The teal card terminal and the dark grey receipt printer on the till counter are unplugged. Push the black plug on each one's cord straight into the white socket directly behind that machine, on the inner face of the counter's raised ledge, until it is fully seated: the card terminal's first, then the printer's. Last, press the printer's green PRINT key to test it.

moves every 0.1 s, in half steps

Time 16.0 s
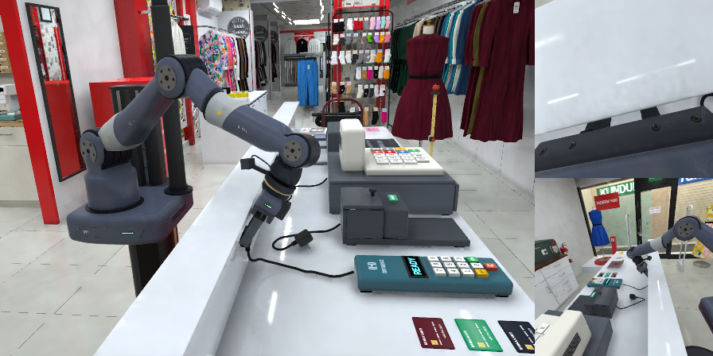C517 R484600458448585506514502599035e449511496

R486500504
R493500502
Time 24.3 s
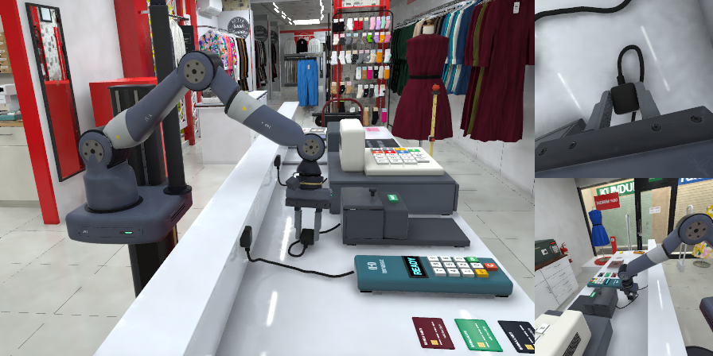C517 R521616491492596475405500530036e458509520

R493508489470500509500
R495510491474500507500
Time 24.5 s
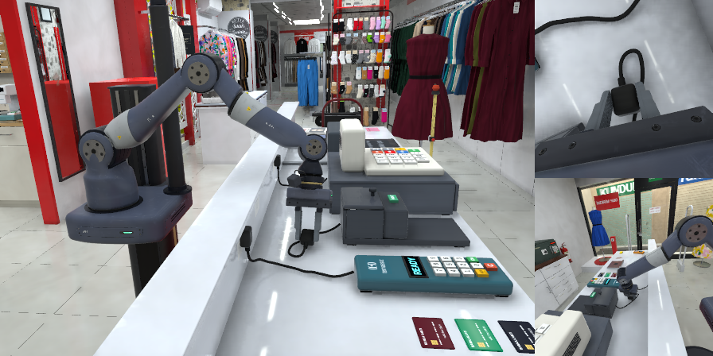C517 R521617490489593465405501530036e460511523

R495508493483500505500
hold
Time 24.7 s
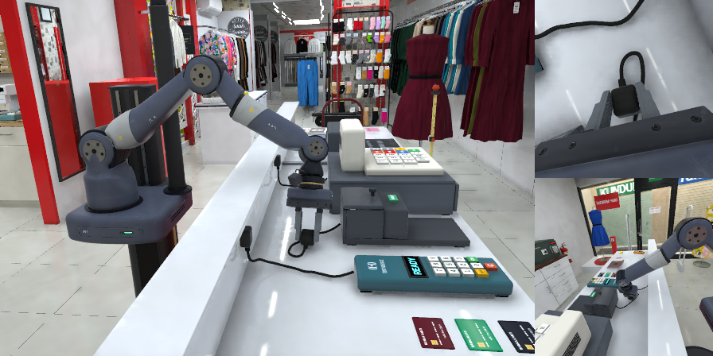C517 R521617490488591461405501530036e461512525

hold
hold
R496506499499500502490
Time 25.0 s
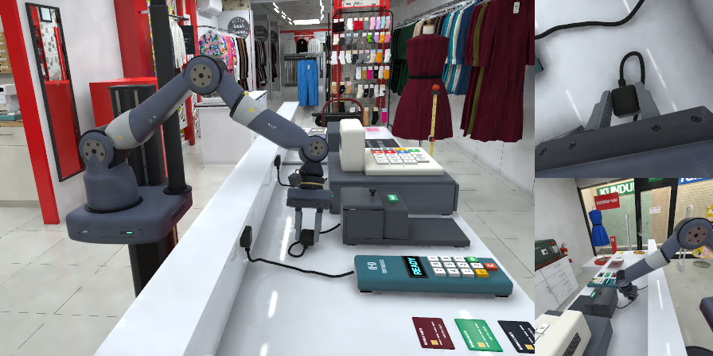C517 R521617490488591461405501530036e461512525

R496504499
R496500499500500500500
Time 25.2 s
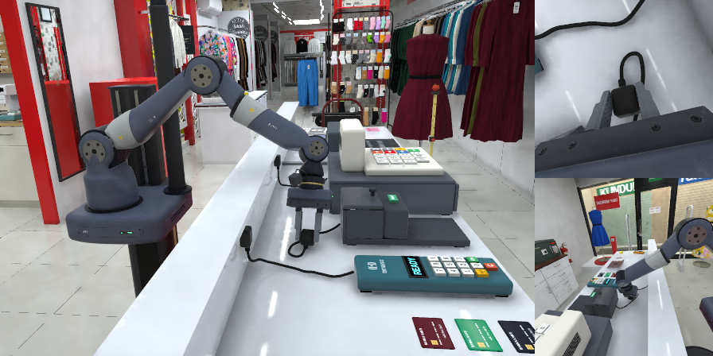C517 R521617490488591460405500530035e461512525

R496498499
R497496500
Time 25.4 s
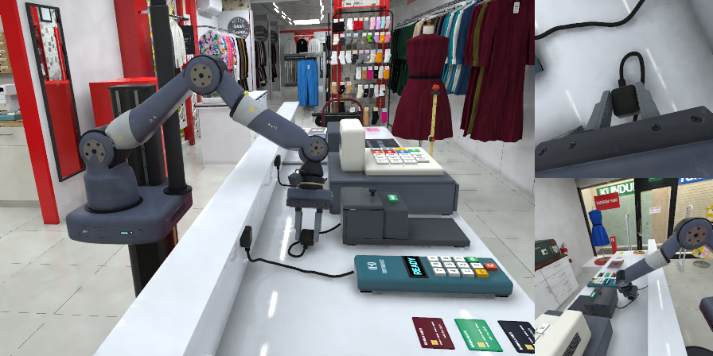C517 R521617490488591460405501530035e461512525

hold
hold
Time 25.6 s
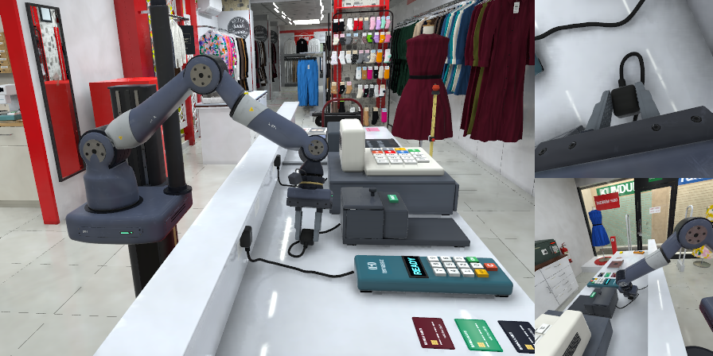C517 R521616490488591460405500530035e460512525

hold
R501480498
R505460497502498501500
